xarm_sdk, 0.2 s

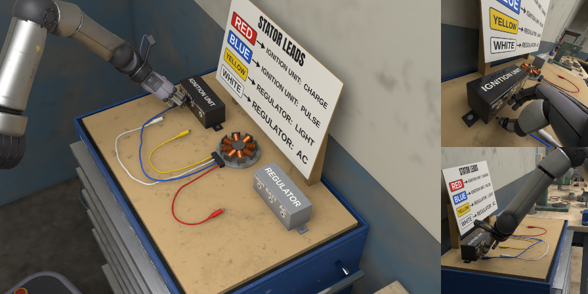R 565 -169 30, 51 -4 -86, -9 -100 0, 24, tips 13 21 104, 20 58 105, 5 58 105, -8 34 56. Base. Camera -227 -1091 1067, 51 49 -71, 69 -72 0
arm.set_servo_cartesian([565.5, -169.5, 30.1, -179.9, -30.6, -5.0])
arm.set_gripper_position(253)
arm.move_thumb(12.7, 21.2, 104.3)
arm.move_index(20.2, 57.9, 105.3)
arm.move_middle(5.0, 57.7, 105.0)
arm.move_ring(-8.3, 33.9, 55.6)
base.move(0.0, 0.0, 0.0)

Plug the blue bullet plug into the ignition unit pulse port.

arm.set_servo_cartesian([567.0, -169.6, 28.5, -179.9, -31.4, -4.6])
arm.set_gripper_position(254)
arm.move_thumb(12.6, 20.9, 104.6)
arm.move_index(20.1, 57.3, 105.6)
arm.move_middle(4.9, 57.0, 105.2)
arm.move_ring(-8.3, 33.8, 55.7)
base.move(0.1, 0.2, 0.0)
